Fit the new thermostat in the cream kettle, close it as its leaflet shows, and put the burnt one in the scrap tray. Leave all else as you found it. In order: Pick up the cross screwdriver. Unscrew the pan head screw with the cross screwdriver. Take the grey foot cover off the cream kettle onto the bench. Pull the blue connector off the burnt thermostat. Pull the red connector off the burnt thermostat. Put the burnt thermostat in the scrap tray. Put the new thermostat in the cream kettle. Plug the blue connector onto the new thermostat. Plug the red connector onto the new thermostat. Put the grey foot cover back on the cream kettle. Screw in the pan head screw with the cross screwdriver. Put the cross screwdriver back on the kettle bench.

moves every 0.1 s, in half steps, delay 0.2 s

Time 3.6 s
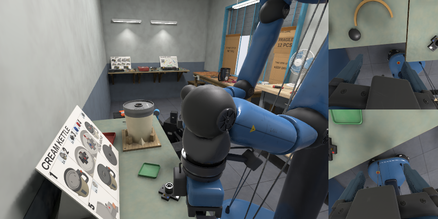C520 R528603417500600501503499600094e598549456 L518580307500600500503500600094e586545344

hold
R498498508
R497498520500500500497
R494498534500502500500
R490496549500502500497
R489496561500502500500
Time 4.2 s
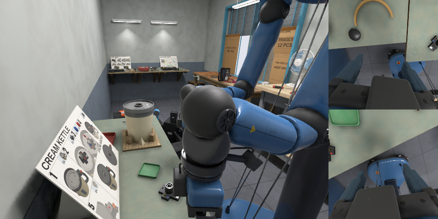C520 R527603420500600501503499600091e598549456 L518580307500600500503500600094e586545344

R489498573500502500500
R488496583500504500500
R486496587500504500495
R486496587
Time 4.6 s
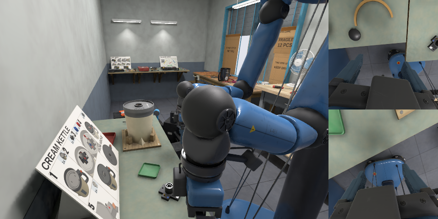C520 R525602434500600500505500600088e600550461 L518580307500600500503500600094e586545344

R488496587502502500497
R488496587502504500500
R488496585502504500497
R486496585502504500500
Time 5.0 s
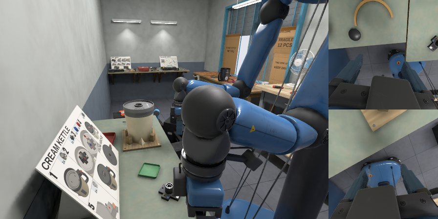C520 R521602453500600500507500600080e600551466 L518580307500600500503500600094e586545344

R488498587500504500497
R488496587
R486492585502502502497
R486492585502504502500
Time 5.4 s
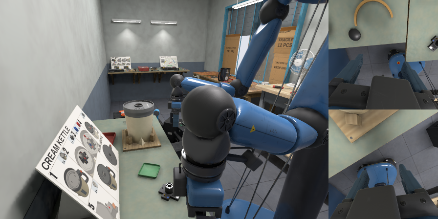C520 R519601472500600500510500600074e599551471 L518580307500600500503500600094e586545344

R488492587502504500500
R488492585502504500500
R488492583500504500496
R488494577
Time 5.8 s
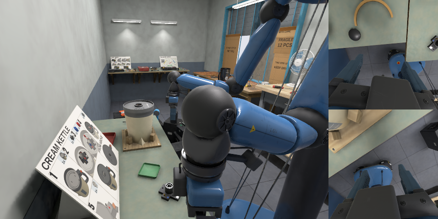C520 R516599491500600501512499599071e595549476 L518580307500600500503500600094e586545344

R487496567502502500500
R490498551502502500500
R494498536
R497498522
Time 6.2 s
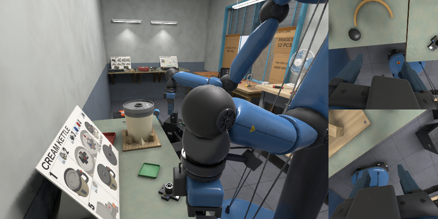C520 R513599507500600501514499599067e589546482 L518580307500600500503500600094e586545344

hold
hold
hold
hold
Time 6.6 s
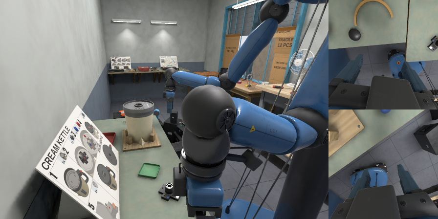C520 R512598511500600501514499599067e587545484 L518580307500600500503500600094e586545344

hold
B503497502
B509493504
B515488507
B520484510
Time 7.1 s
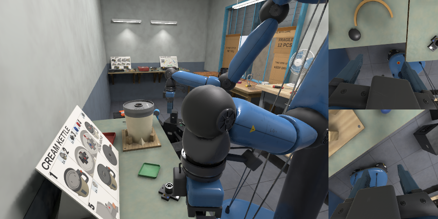C520 R512598511500600501514499599067e587545484 L518580307499600500503500600094e585545344

B525481512
B528478513
B531476515
B532474516
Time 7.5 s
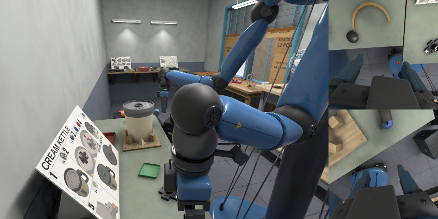C520 R501598514500600501511499599067e577545489 L513580311499600500500500600094e579545349

B533474516
B533474516
B532476515
B529477514
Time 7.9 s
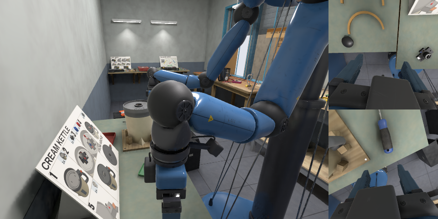C520 R485598518500600501507499600067e560545498 L505580315500600500496500600094e568545358

B525480513
B521484511
B516488508
B510491505
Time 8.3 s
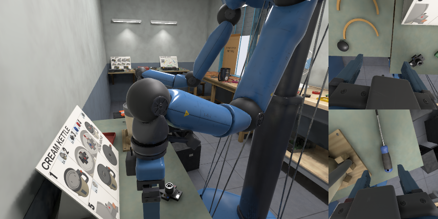C520 R465599522500600501502499600067e543545504 L495580321500600500491500600094e558545365

B505496502
hold
hold
hold
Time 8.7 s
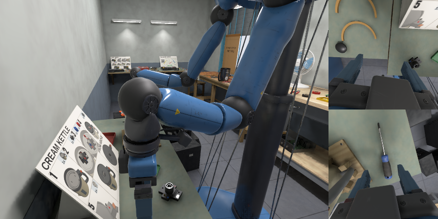C520 R458599523500600501500499600067e537545507 L492580322500600500489500599094e554545367

hold
hold
R500510502500500500497
R502518504
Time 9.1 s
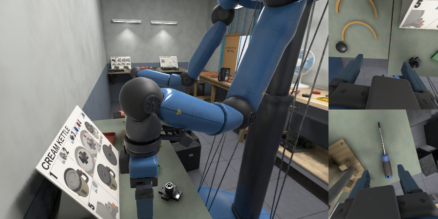C520 R459598522500600501500499600067e537545506 L493580322499600500489500599094e554545367

R504526504
R504534504500498500492
R506548504
R504556506500500500497
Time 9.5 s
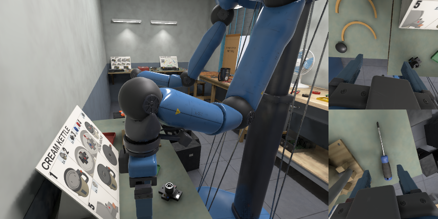C520 R459602523500600501501499600064e537545507 L492580322500600500489500599094e554545367

R502560506
R502558504
R504550502
R502540502
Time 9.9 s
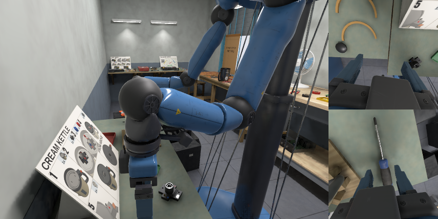C520 R460614524500600501500499600053e537545507 L492580322500600500489500599094e554545367

R500530500
R500522500
hold
hold
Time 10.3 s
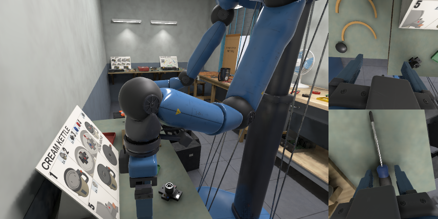C520 R460624524500600501500499600053e535544508 L492580322499600500489500599094e554545367

hold
R502500500
hold
R500500500
R500500500500498500460
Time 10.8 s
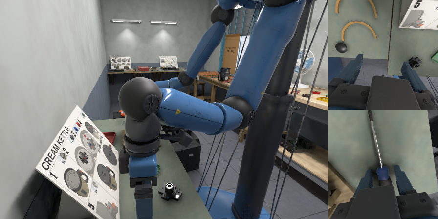C520 R460625524500600501500499600053e535544508 L492580322500600500489500599094e554545367

R500500500500498500460
R500498500500500500460
R500498500500500500460
R500500500500500500468
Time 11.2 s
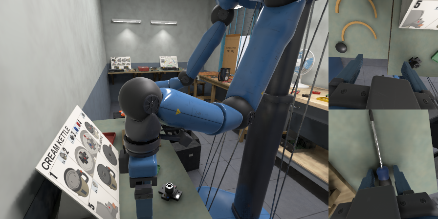C520 R460625524500600501499499600039e535544508 L492580322500600500489500599094e554545367

R500500500
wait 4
R500496500 L500494500
R500484500e502484500 L500482500e500484500
R500466500e502466500 L500466500e500466500
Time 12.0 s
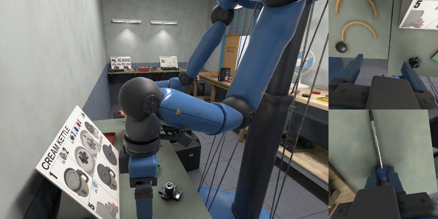C520 R460625524500600501499499600027e535544508 L492580322500600500489500599094e554545367

R500452500e502458500 L502454500e500456500
R502448500e504460500 L502450500e498458498
R502452500e504462500 L502454500e498460498
R500460500e500462500 L500460500e500462500
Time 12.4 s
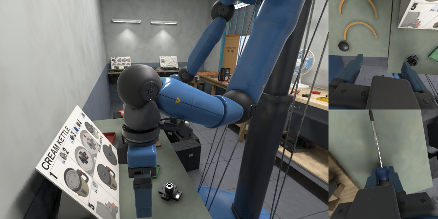C520 R460618524500600501499499600027e535539507 L492573322500600500489500599094e554539367

R498462500e500462500 L500462500e500462500
R500464500e500462500 L500466500e502462500
R500476500e498462502 L500478500e504466502
Re498478502
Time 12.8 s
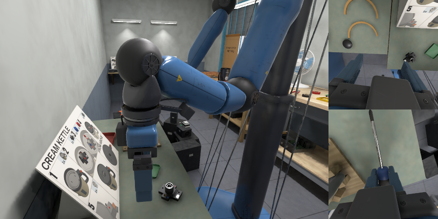C520 R460609524500600501499499600027e536530507 L492564322500600500489500599094e554530367

hold
hold
hold
hold
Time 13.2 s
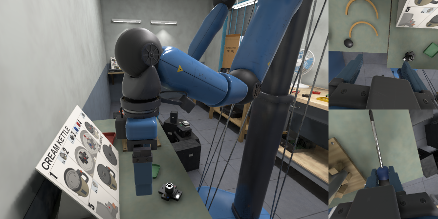C520 R460606524500600501499499600027e535525508 L493561322500600500489500599094e554526367

R506496500496504498500 L501498512500504500500
R512492497494506496500 L499500526500508502500
R518486495492510494500 L500502540498514502500
R524482491488514491500 L500502554498518502497
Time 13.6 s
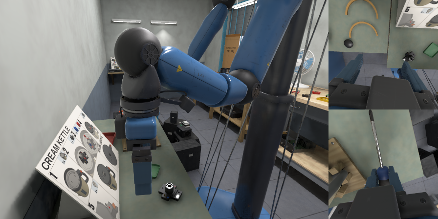C520 R460606524501600500500500600027e535525508 L492561323500600500490500600094e555526368

R530480489483516487500 L499502570498522504500
R534478488481518485500 L500502578498526504495
R535480486479522485500 L500502582496530504500
R533484482479522485500 L502502582498530504500
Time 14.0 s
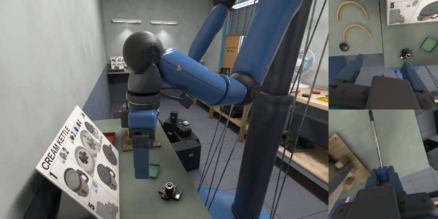C520 R465603522507599490510509599027e537526509 L492562334497600499503501600094e558529374

R531486481479520485500 L500502584498528504500
R529484479479520485500 L496500584498528504500
R529484479479520485500 L496500582498528504497
R527486477479520485500 L496500580498528504495
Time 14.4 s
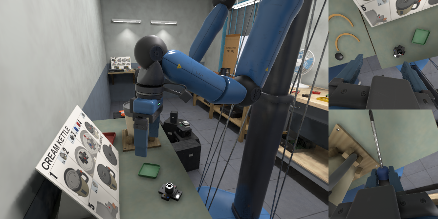C520 R473599519515595474528522594027e538527511 L491562353494600497525504597089e565532382

R527488475479522485500 L496498582498528506500
R525490475481522485500 L498500582498528504500
R525490475481520485500 L500502582498528504500
R525490475479520485500 L502504582498528504496
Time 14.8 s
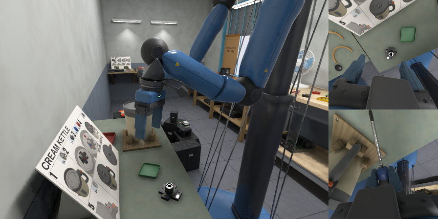C520 R479596514520588456545531583027e540527512 L490562371490599497545508589084e569534388

R523492473479520485500 L498502582498528504500
R521492473479520485500 L496502584500530504500
R521492475479522485500 L496502584500530504500
R521492475479522485500 L496502584498528504497
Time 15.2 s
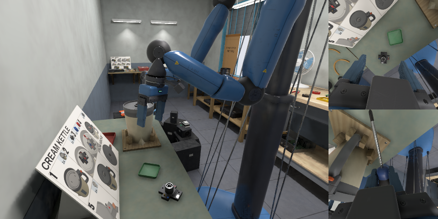C520 R484594508522578441561536570027e543528513 L490563390486599497563511577080e572534391

R521492477479520487500 L500500586498528502500
R523492477479520487500 L506500586498528502500
R523492475479522485500 L510498584498528502500
R521494475479522485500 L512496584500530500496
